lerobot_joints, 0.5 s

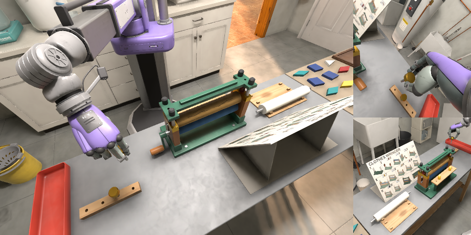R joints 1 96 189 26 -69 -47, 788 75 237, -1 0 -100, 74 67 0, 24, tips 15 26 122, 24 65 123, 6 66 123, -8 28 64, -17 31 56. Torso joints 654. Base. Camera 991 240 586, -65 -4 -76, 2 100 -7
{"j1.pos": 1.1, "j2.pos": 95.6, "j3.pos": 189.2, "j4.pos": 26.4, "j5.pos": -69.4, "j6.pos": -46.6, "grip.pos": 26, "thumb_x.pos": 15.0, "thumb_y.pos": 26.2, "thumb_z.pos": 122.0, "index_x.pos": 24.4, "index_y.pos": 64.8, "index_z.pos": 122.9, "middle_x.pos": 6.1, "middle_y.pos": 66.3, "middle_z.pos": 122.9, "ring_x.pos": -7.9, "ring_y.pos": 28.3, "ring_z.pos": 64.1, "little_x.pos": -16.8, "little_y.pos": 30.6, "little_z.pos": 56.3, "t1.pos": 653.7, "forward.pos": 0.0, "left.pos": 0.0, "turn_left.pos": 0.0}

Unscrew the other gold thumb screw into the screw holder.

{"j1.pos": 2.5, "j2.pos": 88.4, "j3.pos": 210.7, "j4.pos": 26.7, "j5.pos": -61.6, "j6.pos": -48.0, "grip.pos": 10, "thumb_x.pos": 17.0, "thumb_y.pos": 41.7, "thumb_z.pos": 117.5, "index_x.pos": 21.9, "index_y.pos": 55.0, "index_z.pos": 121.1, "middle_x.pos": 6.4, "middle_y.pos": 58.6, "middle_z.pos": 119.7, "ring_x.pos": -8.2, "ring_y.pos": 28.3, "ring_z.pos": 63.6, "little_x.pos": -16.1, "little_y.pos": 30.6, "little_z.pos": 57.0, "t1.pos": 653.8, "forward.pos": 0.0, "left.pos": 0.0, "turn_left.pos": 0.0}
